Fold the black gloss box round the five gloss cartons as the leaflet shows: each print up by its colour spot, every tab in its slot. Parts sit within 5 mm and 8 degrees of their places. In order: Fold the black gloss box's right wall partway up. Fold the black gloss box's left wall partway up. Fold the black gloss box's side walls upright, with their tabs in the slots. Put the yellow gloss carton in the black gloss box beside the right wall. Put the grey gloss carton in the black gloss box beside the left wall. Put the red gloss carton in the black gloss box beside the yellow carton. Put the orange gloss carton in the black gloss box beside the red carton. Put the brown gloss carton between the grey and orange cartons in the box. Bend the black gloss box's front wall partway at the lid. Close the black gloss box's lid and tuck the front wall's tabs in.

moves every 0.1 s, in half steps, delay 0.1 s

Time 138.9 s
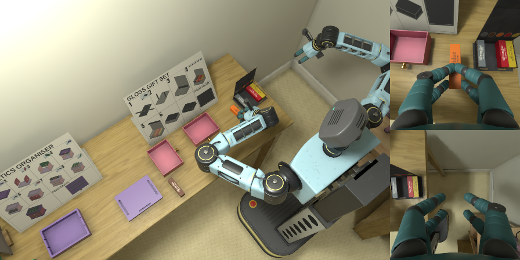C566 R622821492480594529581499559032t519476631i519524631m481524631r481475631e705785452 L552847428464582545577500564000t519505629i519495630m481483630r481517630e510805361

B500452500
B500448500
B500450500
B500456500
B500466500
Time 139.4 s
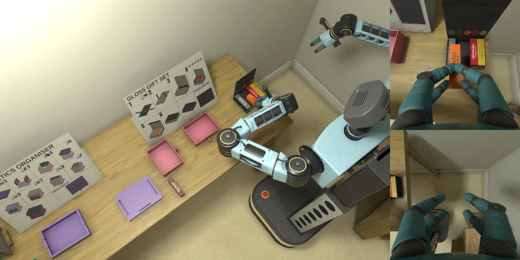C566 R645822508479594528581500558032t519476631i519524631m481524631r481475631e726785467 L575847444463582544577501564000t519505629i519495630m481483630r481517630e531805376

B500479500
hold
hold
hold
hold
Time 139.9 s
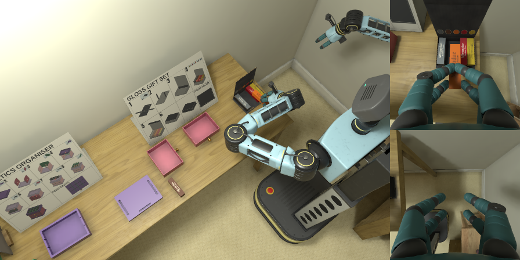C566 R648821510480594528581500559032t519476631i519524631m481524631r481475631e730785471 L578847446463582544577500564000t519505629i519495630m481483630r481517630e535805379

hold
hold
hold
hold
hold
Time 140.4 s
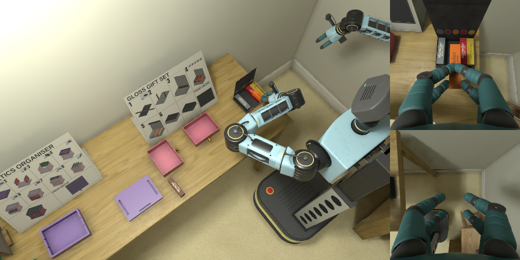C566 R648822511480594528581500559032t519476631i519524631m481524631r481475631e730785471 L578847447463582544577500564000t519505629i519495630m481483630r481517630e535805379

hold
L489518514
L475538531
L465552541
L465552541500502500500
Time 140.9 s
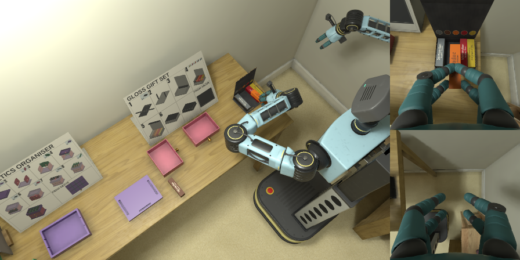C566 R649822511480594528581500559032t519476631i519524631m481524631r481475631e730785471 L576852451463582544577501564000t519505629i519495630m481483630r481517630e536806379

L473536530
hold
hold
hold
hold
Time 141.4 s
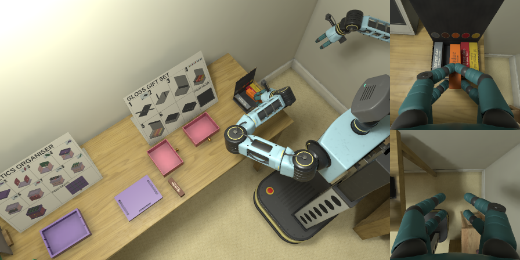C566 R648822511480594528581500559032t519476631i519524631m481524631r481475631e730785470 L572857455463582544578501563000t519505629i519495630m481483630r481517630e536807379

hold
L500500497
L498502499
L494506501
L493514502
L494522501
L497528500
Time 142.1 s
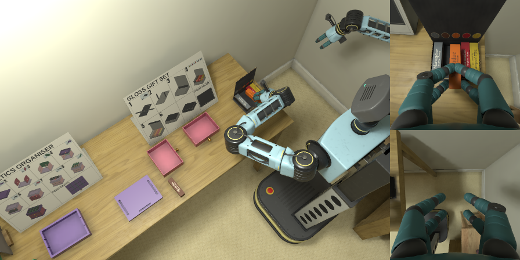C566 R648822511480594528581500559032t519476631i519524631m481524631r481475631e730785470 L571859455463582544577501563000t519505629i519495630m481483630r481517630e536808379

L501530498
L501532498
L504532501
L506528502
L506522502
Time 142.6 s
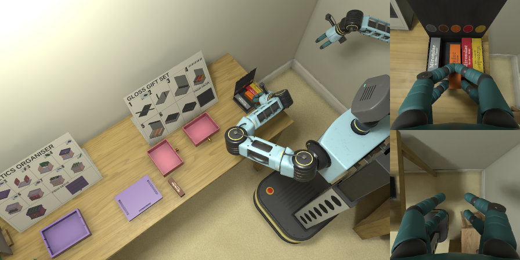C566 R648822511480594528581500559032t519476631i519524631m481524631r481475631e730785470 L572865456463582544577501563000t519505629i519495630m481483630r481517630e537811379

L504516498
hold
L500504497
hold
hold
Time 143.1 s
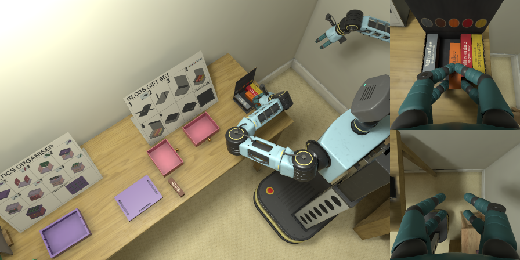C566 R648822511480594528581500559032t519476631i519524631m481524631r481475631e730785470 L572867456463582544578501563000t519505629i519495630m481483630r481517630e537812379

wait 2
Lt500486492i500524483m500528485r500472485
Lt500501499i500505495m500512495r500488495
Lt500516502i500485501m500496500r500504500
Lt500518502i500480502m500492501r500508501
Lm500492501r500508501
hold
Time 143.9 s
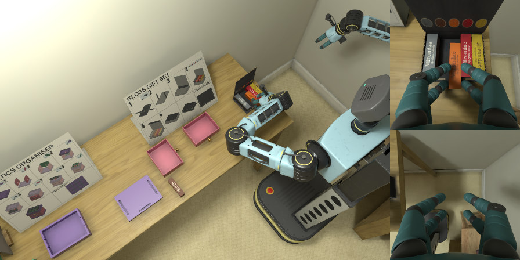C566 R648822511480594528581500559032t519476631i519524631m481524631r481475631e730785471 L572867456463582544578501563026t519522631i519480631m481477631r481523631e537812379

Lm500498500r500502500
hold
hold
L508502486
L515504476502500501500
L520502470
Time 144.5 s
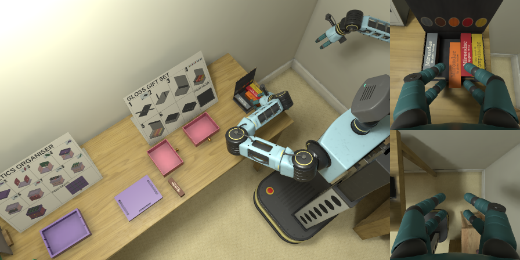C566 R648822511480594528581500559032t519476631i519524631m481524631r481475631e730785470 L573867455463582544578501563032t519524631i519476631m481475631r481525631e537812379

L521498471
L526496485
L532496501
L531500515
L525502523
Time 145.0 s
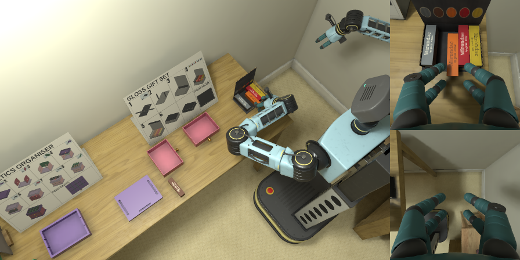C566 R648822511480594528581500559032t519476631i519524631m481524631r481475631e730785471 L578867453463581545578501563032t519524631i519476631m481475631r481525631e539813381

L511502526
L497502525
L486502522
L483500522
L483500520
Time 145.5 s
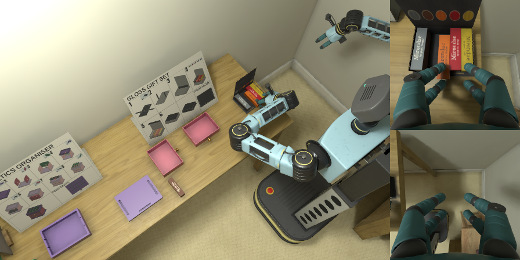C566 R648822511480594528581500559032t519476631i519524631m481524631r481475631e730785471 L578868458463582544577501563032t519524631i519476631m481475631r481525631e541814384

L485498516
L489498512
L492498507
hold
L498498499
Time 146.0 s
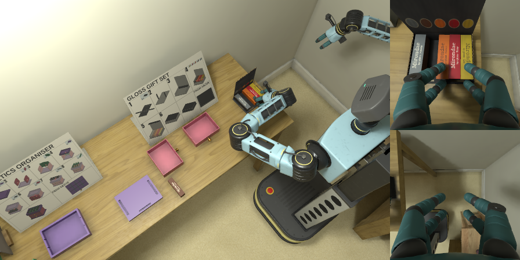C566 R648822511480594528581500559032t519476631i519524631m481524631r481475631e730785471 L577868461463581545578501563032t519524631i519476631m481475631r481525631e541813384

L506496489
L513492480
L513494480
hold
hold
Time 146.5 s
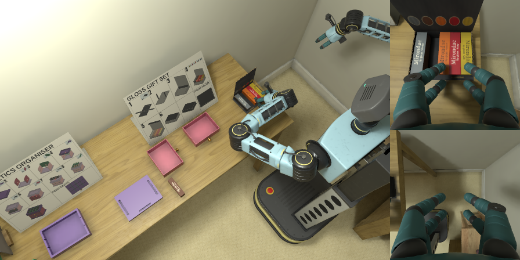C566 R649822511480594528581500559032t519476631i519524631m481524631r481475631e730785471 L578867459463581545578501563032t519524631i519476631m481475631r481525631e541813384

hold
L501498498
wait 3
L500480493t500506500i500495500m500495500r500505500
L495462486
L476450472
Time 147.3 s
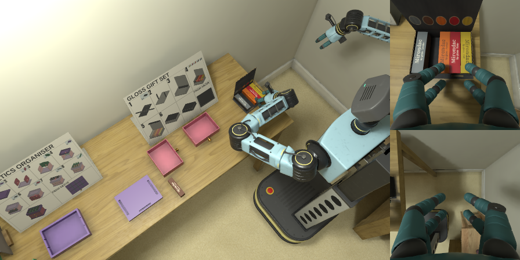C566 R648822511480594528581500559032t519476631i519524631m481524631r481475631e730785471 L578865458463581545578501563040t519528631i519473631m481472631r481528631e540812384

L451448456
L421456439
L402462427500500500500i500499500
L390468421
L386472418
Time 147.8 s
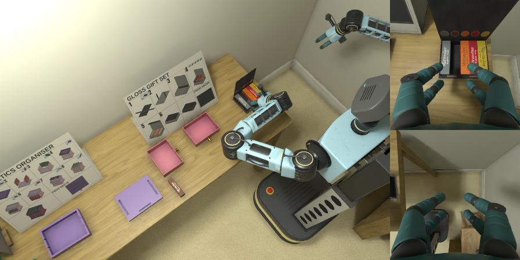C566 R648822511480594528581500559032t519476631i519524631m481524631r481475631e730785470 L564856447463581545578500563043t519530631i519471631m481470631r481530631e530806367

L385472417500500500500
L383472416
L383472416
L386472415
L388474412
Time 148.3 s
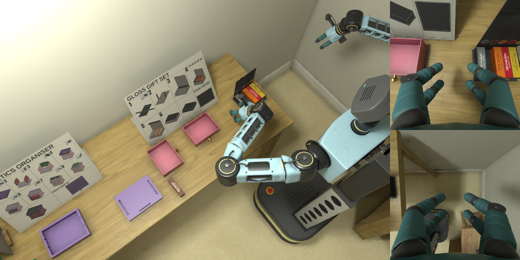C566 R648822511480594528581500559032t519476631i519524631m481524631r481475631e730785470 L541851431464581545578500563043t519530631i519470631m481470631r481530631e526799338

L393476409500502500500
L397482404
L402486400
L409490395
L414494391
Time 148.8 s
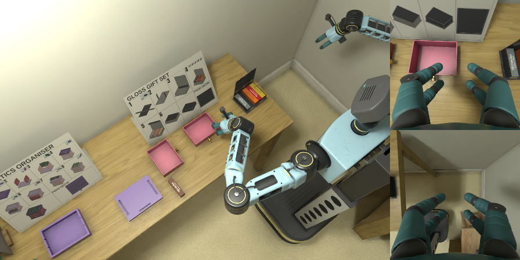C566 R648822511480594528581500559032t519476631i519524631m481524631r481475631e730785471 L520847413465582546579499562043t519530631i519470631m481470631r481530631e534793312

L419500388e569476404
L424504384e573480415
L429508378
L434512374
L436514371
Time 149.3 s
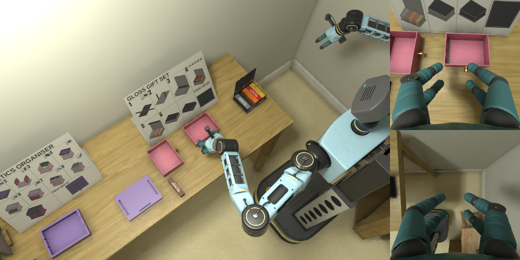C566 R648822511480594528581500559032t519476631i519524631m481524631r481475631e730785471 L505848390465581546579499562043t519530631i519470631m481470631r481530631e549788294

L438516372499500502500
L435516372e557488463
L435514372e549498471
L435514372e542504477
L435514372500502500500e533508482
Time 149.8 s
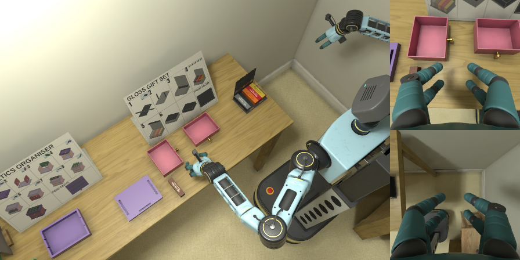C566 R648822511480594528581500559032t519476631i519524631m481524631r481475631e730785471 L492852364465582546579500562043t519530631i519470631m481470631r481530631e561785286

L437514374e525516486
L442514380e517522490
L452512400e509520494
L466510425e505518496
L481504456
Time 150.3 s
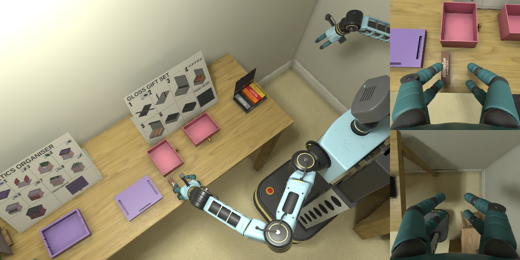C566 R648822511480594528581500559032t519476631i519524631m481524631r481475631e730785471 L480855343465581547580499561043t519530631i519470631m481470631r481530631e565789284

hold
hold
hold
hold
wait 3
L504498501
